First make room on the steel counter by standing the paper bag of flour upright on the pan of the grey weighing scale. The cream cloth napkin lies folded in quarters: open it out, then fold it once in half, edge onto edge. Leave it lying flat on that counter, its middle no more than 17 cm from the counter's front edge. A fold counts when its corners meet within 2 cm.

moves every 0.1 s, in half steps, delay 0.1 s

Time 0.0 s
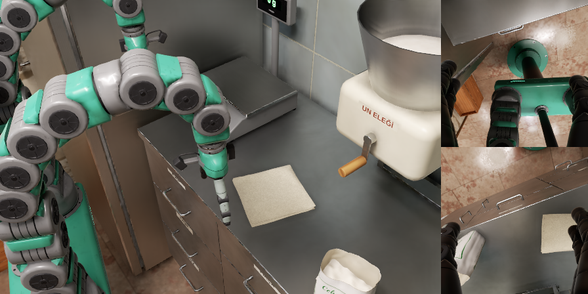C541 R488691429500600500473500596126t500425646i512574647m488574647e426617417 L438675524500600500527500404126t500575645i512426647m488426647e377611511

hold
R505502498499502497500t500501500i500499500m500499500
R512504495498506495500i500499500m500499500
R526508489498512490500t500502501
R541512483497520485500t500506502i500495501m500495501
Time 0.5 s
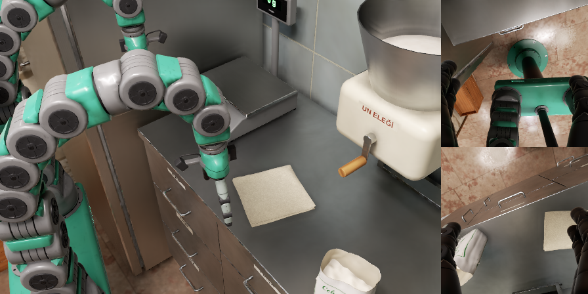C541 R490692428503600499477502597126t500426646i512573647m488573647e426617417 L438675524500600500527500404126t500575645i512426647m488426647e377611511

R557516478496526478500t500502501i500499501m500499501
R567520472494530472500t500507502i500495502m500495502
R574522471494534468500t500498499i500501499m500501499
R575524469494536468500t500505501i500495501m500495501
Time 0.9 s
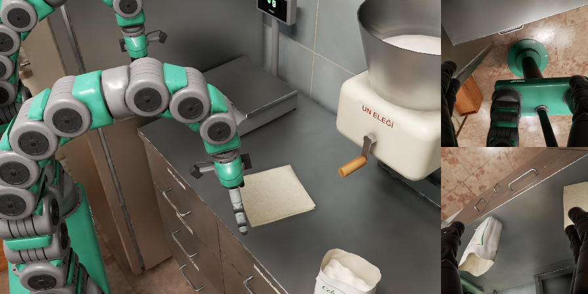C541 R504696423520598493499507600120t500431648i512569648m488569648e428619421 L438675524500600500527500404126t500575645i512426647m488426647e377611511

R575524469494536468500t500498498i500502499m500502499
R576522467494534468500t500502500i500498500m500498500
R577522470493534465500t500509502i500493502m500493502
R577524470493534465500t500500499i500502499m500502499
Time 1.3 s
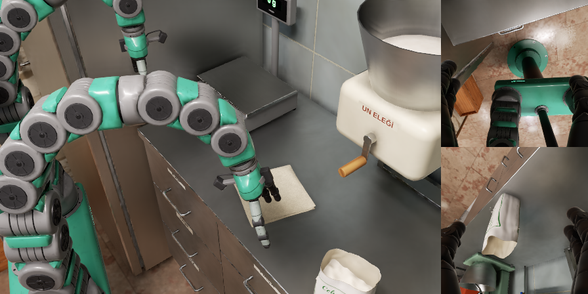C541 R520701416537591482525508596115t500434647i512566648m488566648e432625428 L438675524500600500527500404126t500575645i512426647m488426647e377611511

R575524469493536467500t500505500i500498500m500498500
R575524469494536468500t500495498i500503498m500503498
R570520473493532469500t500502500i500499500m500499500
R562518476494528472500t500510501i500492501m500492501
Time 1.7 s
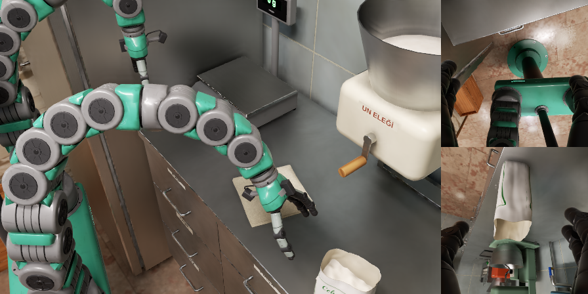C541 R535706409549581468550505587115t500434647i512567648m488566648e440634438 L438675524500600500527500404126t500575645i512426647m488426647e377611510

R548516482496522478500t500497499i500501499m500501499
R532512485497514485500
R519506494498508490500t500492498
Ri500502499m500502499
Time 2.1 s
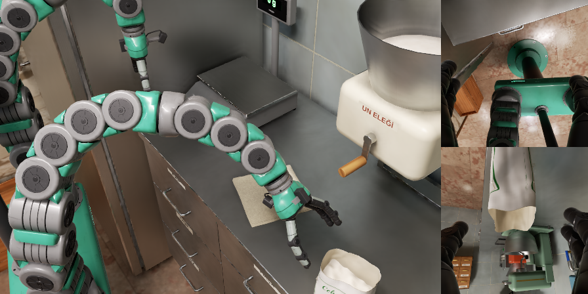C541 R543708406553575460560500580116t500433646i512566647m488566647e445640443 L438675524500600500527500404126t500575645i512426647m488426647e377611511

hold
R498500499
Rt500501500i500499500m500499500
R505504496t500504501i500498501m500498501
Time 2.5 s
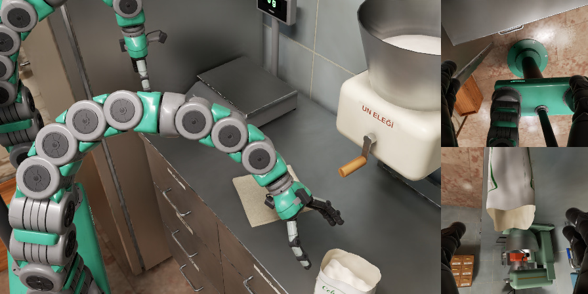C541 R543708406554574460560500580117t500433646i512567646m488567646e445640443 L438675524500600500527500404126t500575645i512426647m488426647e377611511

R510512489t500507501i500495501m500495501
R519524481500498500500t500503500i500498500m500498500
R527536474t500509501i500492501m500492501
R534544470t500498499i500499499m500499499
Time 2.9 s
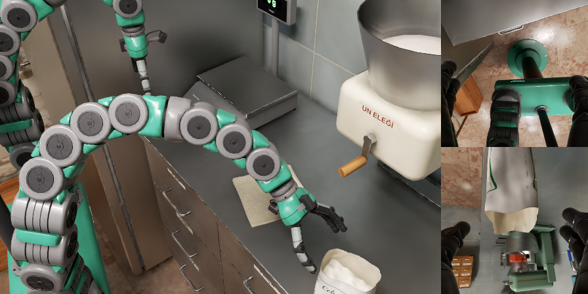C541 R547713403553575460559500580106t500439646i512562647m488562647e450642441 L438675524500600500527500404126t500575645i512426647m488426647e377611511

R538548470t500500499i500497499m500497499
R537550472t500500499i500498499m500498499
R534550473t500503500i500497500m500497500
R529538479t500511501i500491501m500491501
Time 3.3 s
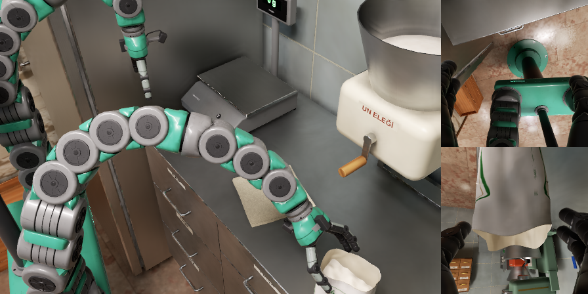C541 R554723397553575460560500580101t500440646i512558646m488558646e459648437 L438675524500600500527500404126t500575645i512426647m488426647e377611511

R521526486t500501500i500499500m500499500
R511516492
R503508495500498500500
Ri500502500m500502500
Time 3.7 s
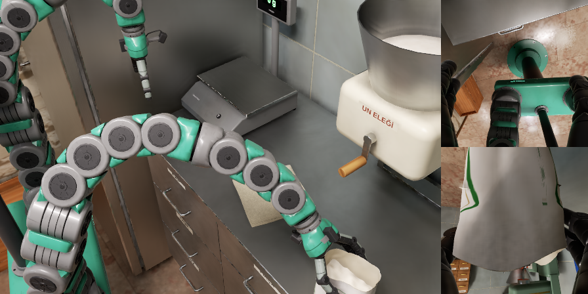C541 R557726395554574461559500581097t500442646i512557647m488557647e463650435 L438675524500600500527500404126t500575645i512426647m488426647e377611511

hold
Ri500499500m500499500
Rt500506500i500495500m500495500
hold
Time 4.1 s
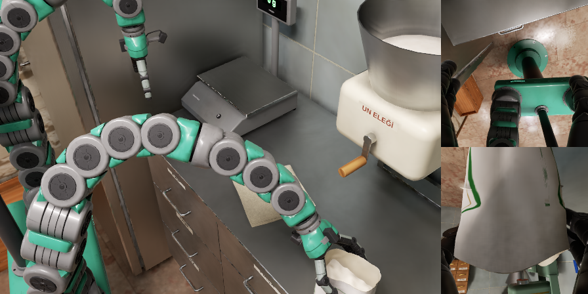C541 R557726395554574461559500581096t500442646i512556647m488556647e462650435 L438675524500600500527500404126t500575645i512426647m488426647e377611511

Ri500495500m500495500
Ri500495500m500495500
Ri500495500m500495500
Rt500502500i500495500m500495500
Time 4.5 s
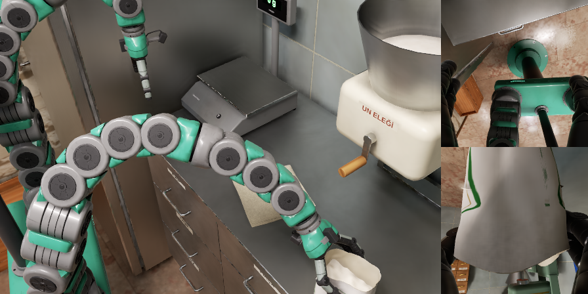C541 R557726395554574461559500581086t500447646i512550647m488550647e462650435 L438675524500600500527500404126t500575645i512426647m488426647e377611511

Rt500503500i500495500m500495500
Rt500504500i500495500m500495500
Rt500499500i500495500m500495500
Ri500495500m500495500
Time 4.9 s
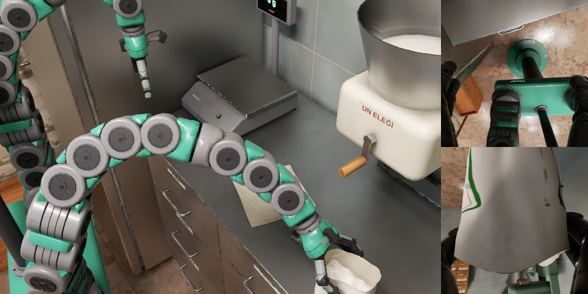C541 R557726395554574461559500581080t500448646i512545647m488544647e462650435 L438675524500600500527500404126t500575645i512426647m488426647e377611511

Ri500500501m500495500
Ri500501500m500495500
Rt500512500i500493500m500494500
R500502500t500527498i500481498m500483498
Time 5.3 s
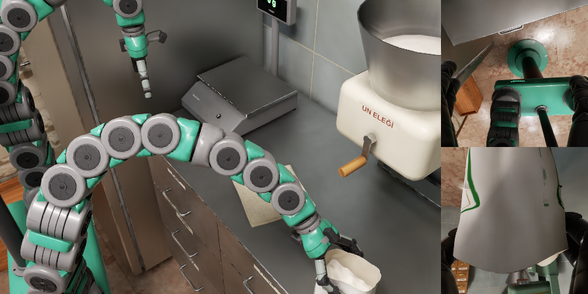C541 R557726395554574461559500581078t500448646i512544647m488542647e462650435 L438675524500600500527500404126t500575645i512426647m488426647e377611511

Rt500539493i500472495m500473495
Rt500540492i500471494m500470494
Rt500540491i500469494m500469493
Ri500470494
